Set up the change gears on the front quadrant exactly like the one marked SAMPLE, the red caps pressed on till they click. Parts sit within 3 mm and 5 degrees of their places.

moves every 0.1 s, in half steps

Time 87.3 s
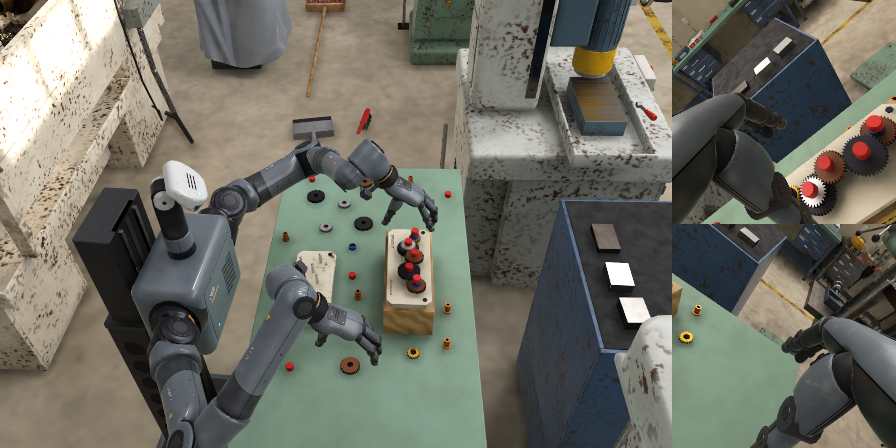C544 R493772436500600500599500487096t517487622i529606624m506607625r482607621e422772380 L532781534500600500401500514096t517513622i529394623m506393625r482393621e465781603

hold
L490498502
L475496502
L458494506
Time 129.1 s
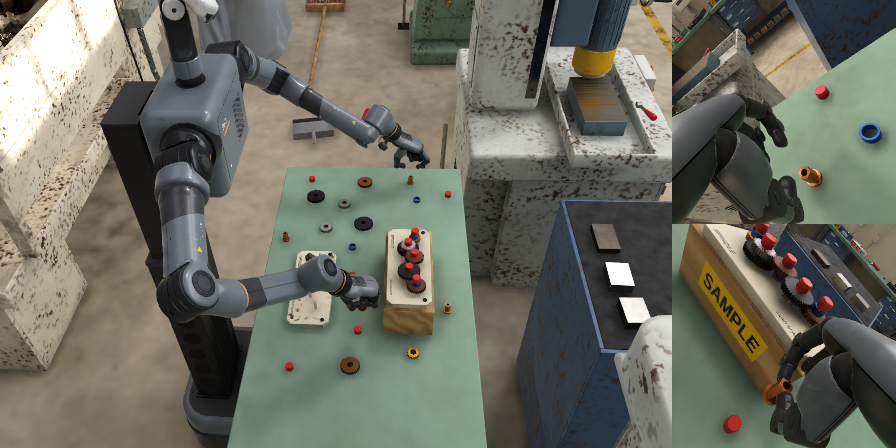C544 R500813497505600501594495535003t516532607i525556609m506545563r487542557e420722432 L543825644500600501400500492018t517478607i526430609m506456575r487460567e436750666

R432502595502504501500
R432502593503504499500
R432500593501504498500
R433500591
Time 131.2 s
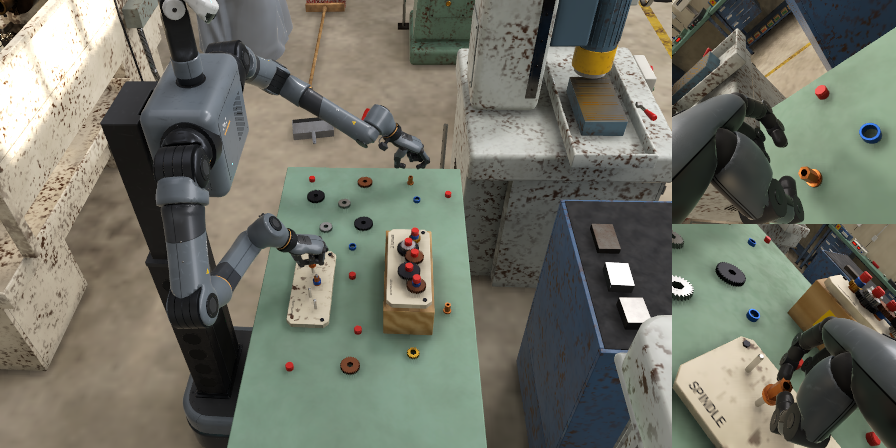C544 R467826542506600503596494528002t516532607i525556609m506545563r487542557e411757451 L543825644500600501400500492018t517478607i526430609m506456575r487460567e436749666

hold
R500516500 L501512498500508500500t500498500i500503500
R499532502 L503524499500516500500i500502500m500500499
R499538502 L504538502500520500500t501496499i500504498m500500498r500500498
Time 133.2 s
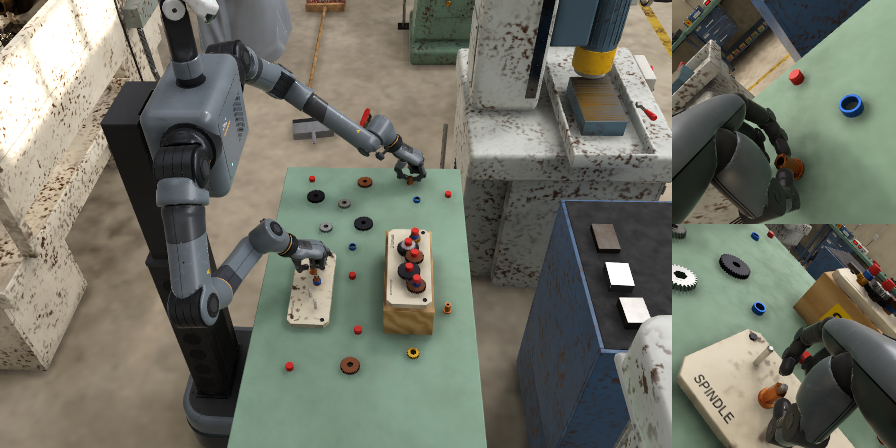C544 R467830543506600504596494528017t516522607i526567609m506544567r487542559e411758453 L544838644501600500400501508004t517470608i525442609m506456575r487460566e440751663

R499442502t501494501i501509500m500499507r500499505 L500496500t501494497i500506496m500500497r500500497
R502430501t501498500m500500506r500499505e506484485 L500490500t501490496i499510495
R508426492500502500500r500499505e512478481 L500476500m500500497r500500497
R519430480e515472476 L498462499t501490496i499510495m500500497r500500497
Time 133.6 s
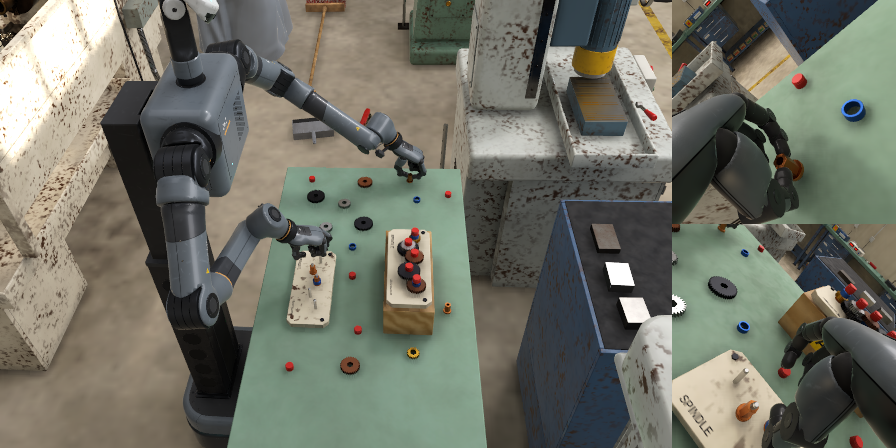C544 R468815542506600504596494527024t517519608i526574609m506543574r487541565e412755449 L544835644501600500400501508002t517469607i525443609m506456571r487460563e440750664

R543450455499502502500r500499502e519460467 L493440491t502489496i499511495m500500497e489468532
R565472434499502502500e522448459 L482424477m500500497r500500497
R574486423499504502500e522442459 L463430454500500500500i499511494m500500497r500500497
R574496418 L446448432
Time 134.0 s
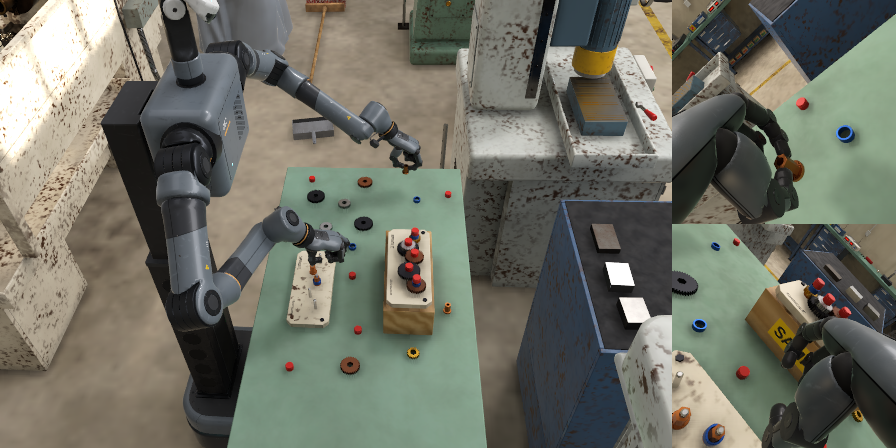C544 R482809528504600503597495526024t517519607i526574609m506544574r487540567e417745441 L538820637501600500400501508002t517469608i525444609m506456567r487460559e435744670

R574500418497504501500 L436470421501500498500m500500497r500499498
R574500418497504501500 L432488415
R575498421499504502500 L432496415498500499500
R577498420499504502500 L432496415m500499498r500499499
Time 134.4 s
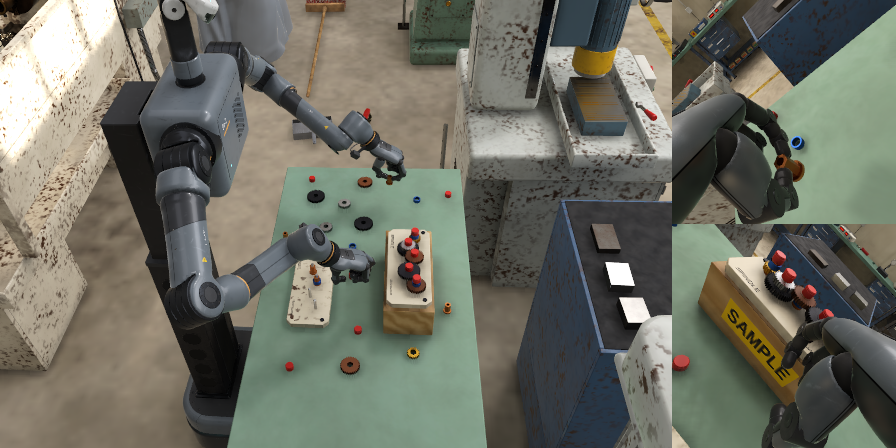C544 R498810510503600502597497523024t517519607i526574609m506544574r487540567e420734436 L524817619503600500400503508002t517469608i525444609m506456565r487459558e426748669

R577500422499504502500e524462489 L431496416501500498500
R575500421e527464492 L429498416
R573500420497504501500e527468494 L429498416
R573500420 L432496415498502499500
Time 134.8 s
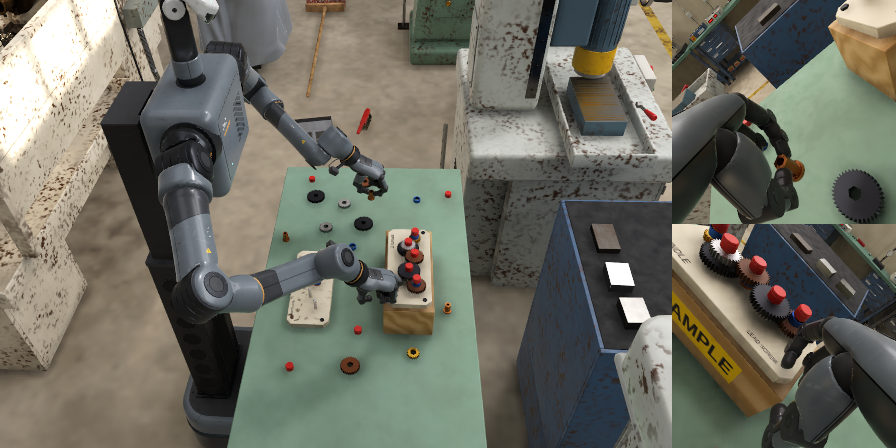C544 R514810493501600501598499521024t517519607i526574609m506544574r487540567e426726434 L509816601504600501400504508003t517469608i525444609m506455564r487458557e418755664

R575500421499504502500 L432496415
R572504422499504502500 L432496415501500498500e476532464
R566524430 L432496415
R557548442500502500500 L432496415498500499500
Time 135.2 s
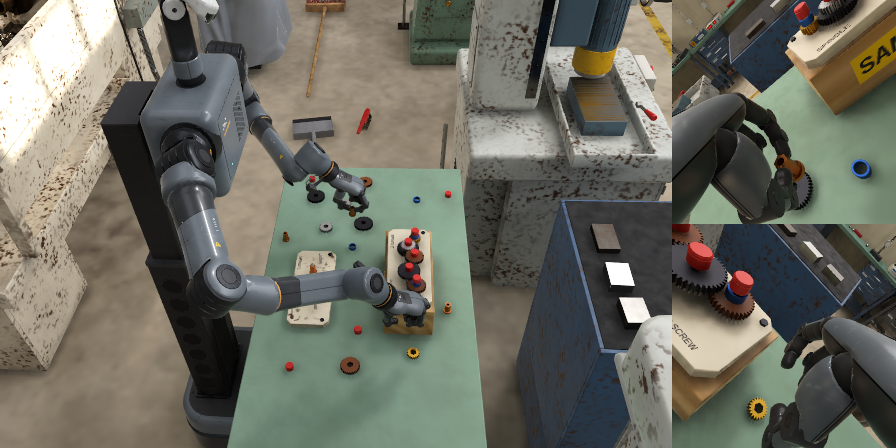C544 R529813477500600501598500519024t517519607i526574609m506544574r487540567e433724435 L494815582505600500400505508003t517469608i525444609m506455564r487458557e412762656

R539562460 L431496416498500499500
R519566480498502499500 L431496416
R504554495 L431498416e482524451
R497536501 L434504420501502498500e485522453
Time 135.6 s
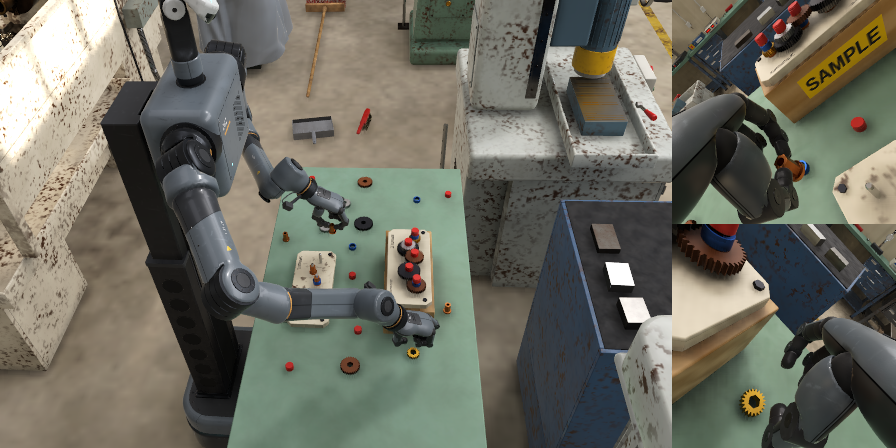C544 R533826473500600500598500518024t517519607i526574609m506544574r487540567e437732440 L480815564506600500401506508003t517469608i525444609m506455564r487458557e407769645

R497518501 L444516433e486518457
L456530449498500499500e488514467
L474532469
L490528487
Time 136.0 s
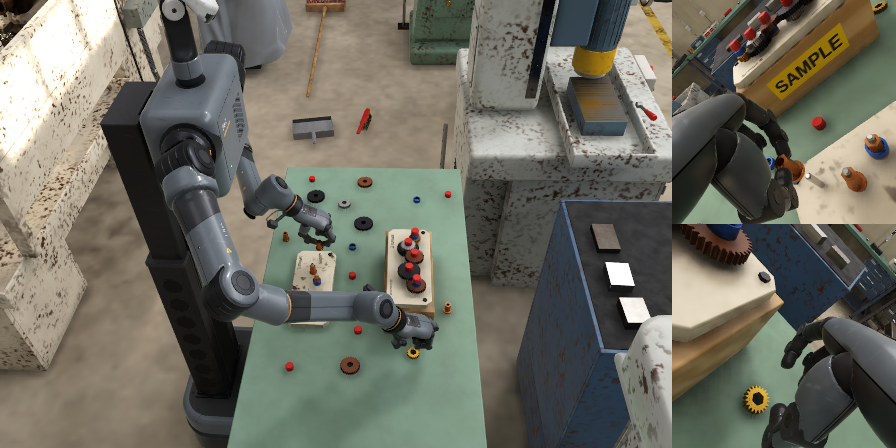C544 R533827473500600500598500518024t517519607i526574609m506544574r487540567e437734441 L472820554508600500401508508003t517469608i525444609m506455564r487458557e404772638

L499516497
L500506500
hold
hold
L500510500498500499500
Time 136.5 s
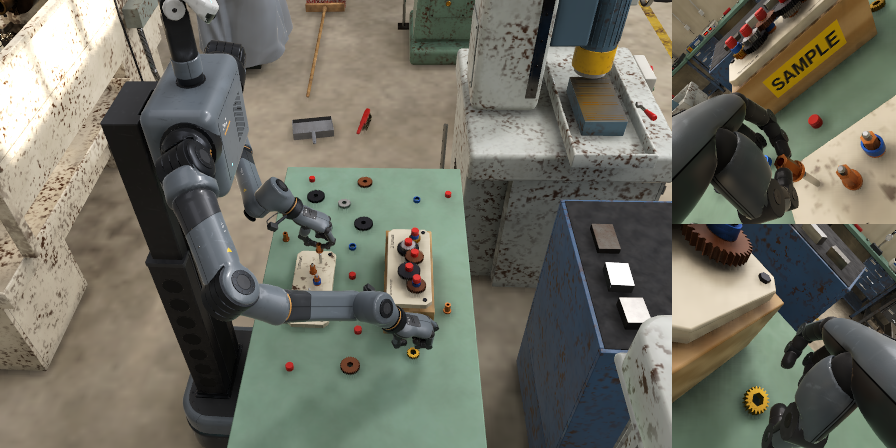C544 R533827473500600500598500518024t517519607i526574609m506544574r487540567e437734441 L472822554507600499401507508003t517469608i525444609m506455564r487458557e404772637

L501520498
L501520498498500499500
L501516498
hold
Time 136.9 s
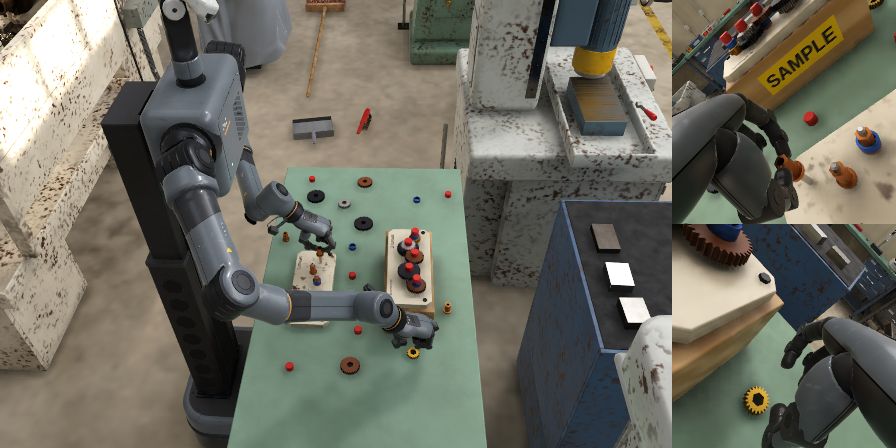C544 R533827473500600500598500518024t517519607i526574609m506544574r487540567e437733441 L472826554508600498401508508003t517469608i525444609m506455564r487458557e404772637

hold
hold
hold
R502518501500502500500 L500516500
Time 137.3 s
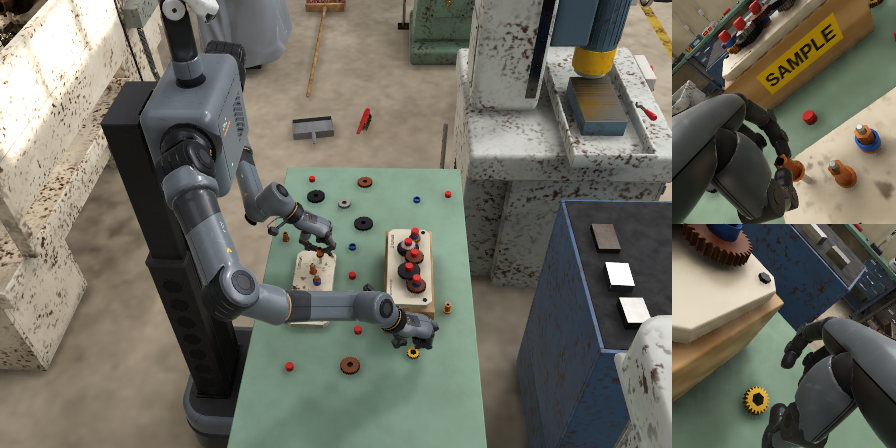C544 R533827473500600500598500518024t517519607i526574609m506544574r487540567e437734441 L472826554508600498401508508003t517469608i525444609m506455564r487458557e404772637

R502538501500506500500 L500534500
R499554502500506500500 L502538501
R500560500500506500500 L502532501
R502552501 L500518500t503489496i499511493r500499499
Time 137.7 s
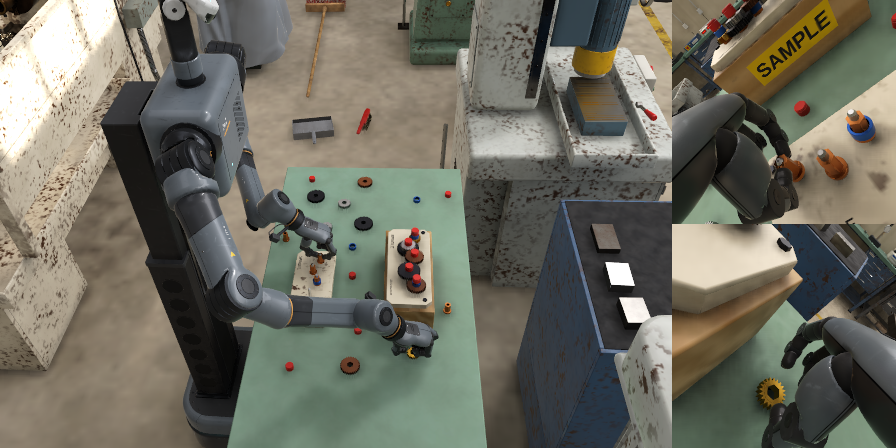C544 R533837473500600500599500514024t517519607i526574609m506544574r487540567e437742446 L472833554508600498401508508003t517469608i525444609m506455564r487458557e405772636

R502536501 L500506500
R500518500
hold
hold
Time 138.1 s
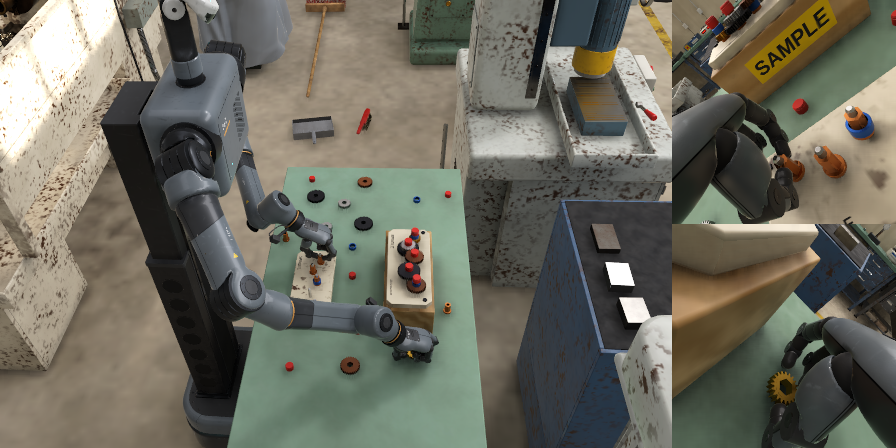C544 R534842474500600500599500513024t517519607i526574609m506544574r487540567e438745448 L472834554508600498401508508003t517469608i525444609m506455564r486457556e405772636

Rt500505500i500495500 Lt502494498i500506497
R499504497 L500500500t499500500i500501500
L500498500t500501500i500499500
Ri500496500 Lt500502500i500498500
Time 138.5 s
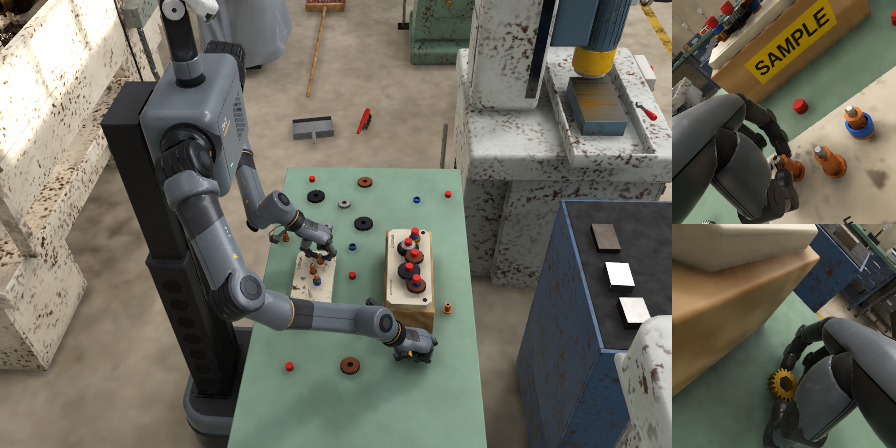C544 R533842473500600500599500513018t518522607i526569608m506544574r487540567e438745448 L472834554508600498401508508004t516470608i525443610m506455564r486457556e405772636

Ri500496500 L500496500t500502500i500497500
Rt500499500i500500501 L500490500t500503500i500497500
Rt500503499i500497499m500500499r500500499 L500476500t500508500i501490500m500501504r500502504e502498505
Rt501508498i500492497m500500497r500500497 L500460504t501511500i502486499m500500506r500503506e502494512
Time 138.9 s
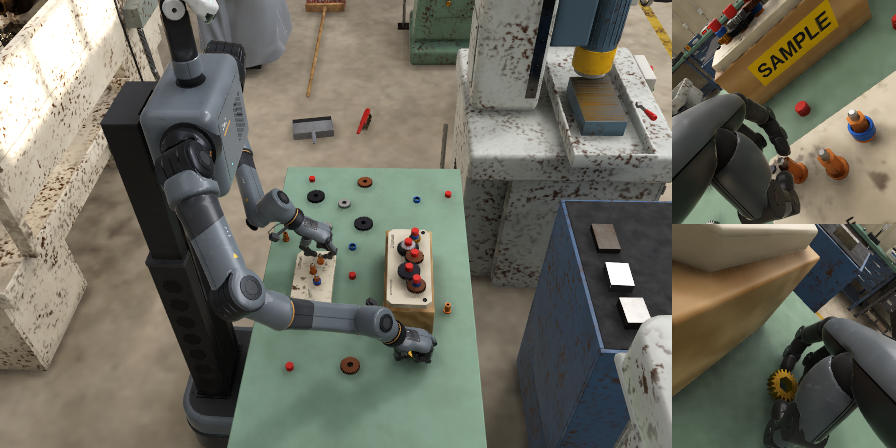C544 R534842473500600500599500513017t517522607i526568608m506544574r487540567e438745448 L472831554508600498401508508010t516474608i525439610m506455564r486457557e405772637

R500500500t501512497i499489495 L507452534502502501500t501512502i502483499m500500506r500502507e499484534
R500492500m500500497r500500497 L517454568501506503500t501509501m500500506r500501506e498472562
R500478500t501513496i499487495m500500497r500500497 L524472593501508503500t500504500m500500505r500500504e499460580
R499460502m500500497r500500497 L525488604501508503500m500501504r500500503e503448586
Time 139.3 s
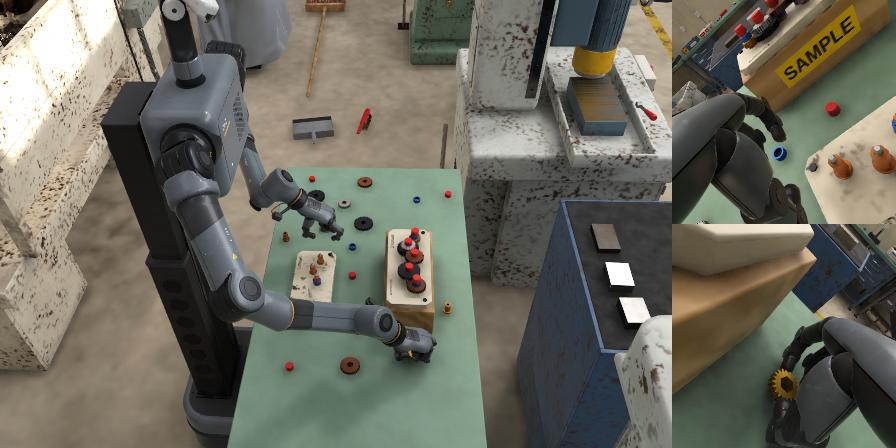C544 R533840473500600500599500513014t516525607i526567608m506544570r487540563e437744447 L475822566506600498401507512030t517486609i527422609m506456572r487460565e404766649

R496438500500502500500m500500497r500500497 L527498609501506503500e503438586
R485418500t503512496m500500497r500500497e485442459 L526500609500506504500e505432580
R466412499e470432453 L526500609503506503500m500500501e507426577
R447416502m500500497r500501498 L525500610503506503500
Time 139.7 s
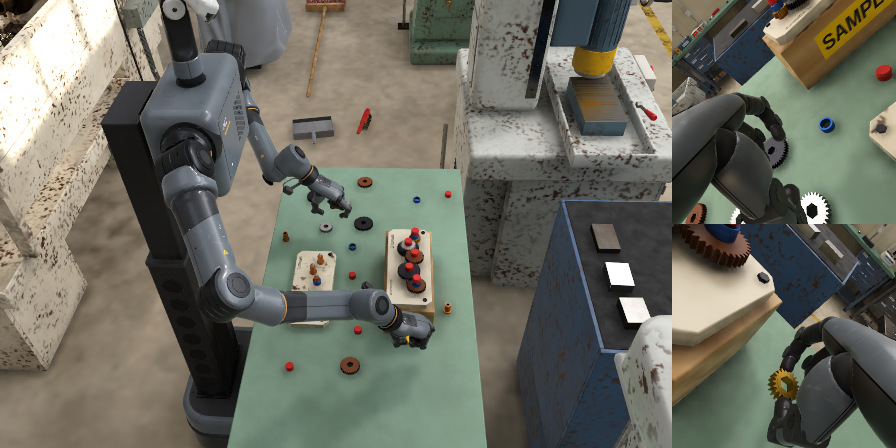C544 R530824473501600500599499512013t516526607i526567609m506544567r487540559e433733439 L480822590504600499402504517030t517486608i527422609m506457574r487460566e406752667

R429434518 L527500609501506503500
R421452538 L527502605501508503500
R420470562i499486493m500501498r500501499 L524510593501506503500
R428482578 L520516576501504503500e513454525
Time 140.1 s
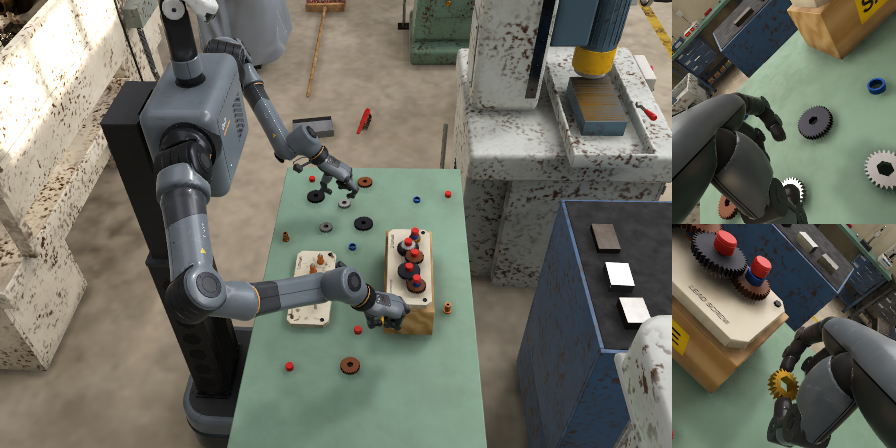C544 R514813481501600500599499512013t516526607i526567609m506544564r487541558e422725433 L486823612501600500402501522030t517486608i527422609m506456575r487460566e407736677

R437492586 L514520549
R446498592r500501499e493530510 L509522525502502501500
R448500593e500536515 L501516509
R448500591
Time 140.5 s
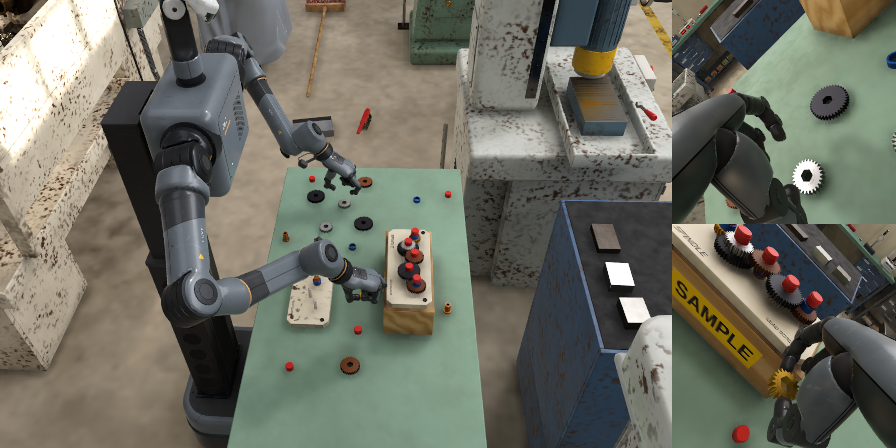C544 R502812500500600500599500512014t516526607i526567609m506545563r486542557e419731435 L488827619500600500403500524030t517486608i527422609m506456575r487460566e409733679

R448500593
R447500595
R449500596
R448502593e507560540
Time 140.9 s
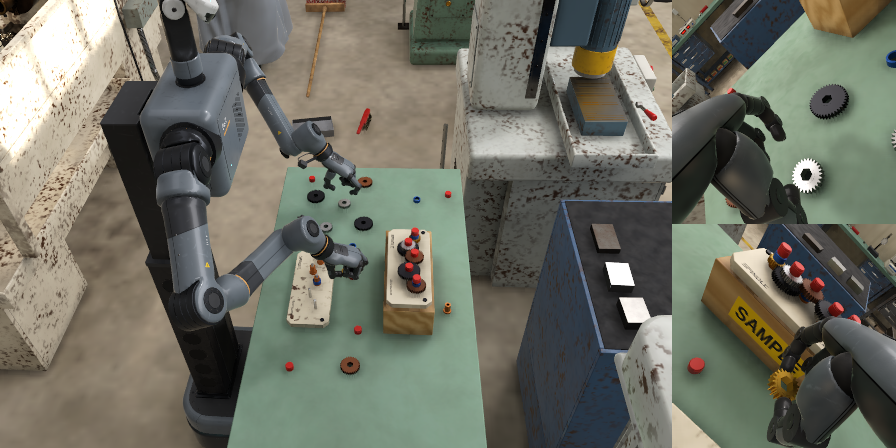C544 R490812520500600500599500512014t516526607i526567609m506545563r486543557e419744441 L488827619500600500403500524030t517486608i527422609m506456575r487460566e408733679

R447502595e510560548
R449502594e507562555
R450510592e505560561
R453522584
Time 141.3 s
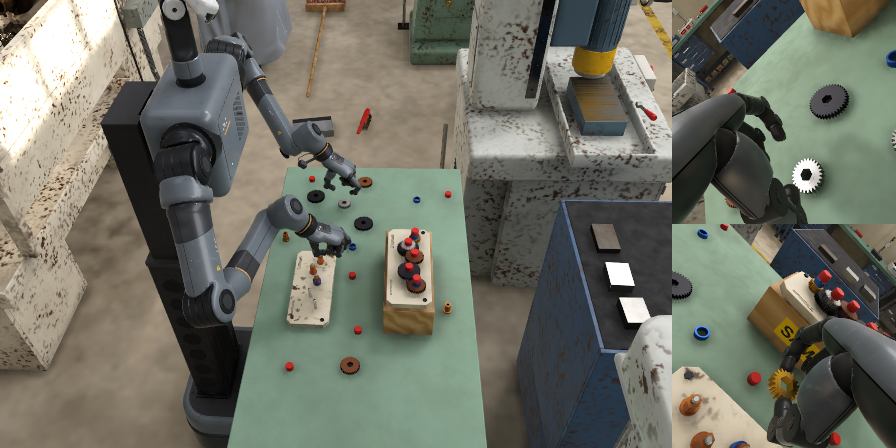C544 R479813540500600500599500512014t516526607i526567609m506545563r486543557e421757453 L488827619500600500403500524030t517486608i527422609m506456575r487460566e408733679

R464538565
R476550542t504512496
R488546519
R495532507
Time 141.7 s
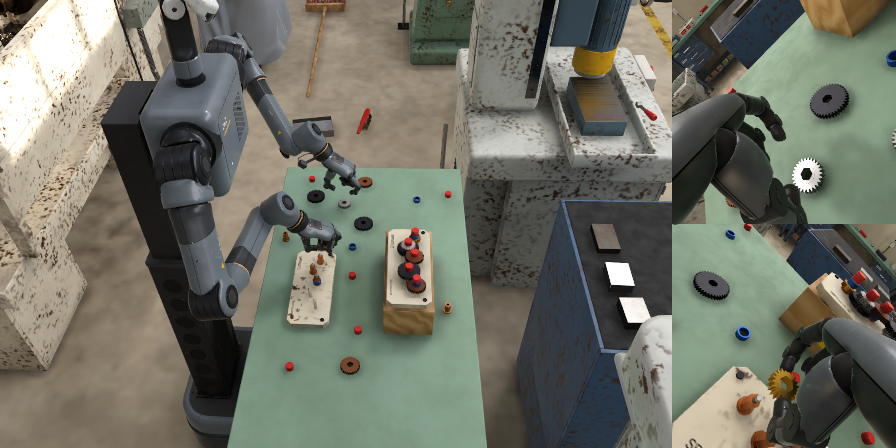C544 R473822550500600500599500512014t517525607i526567609m506545563r486543557e419764462 L488827619500600500403500524030t517486608i527422609m506456575r487460566e408733679

R500516500
R500506500
R500500500
hold
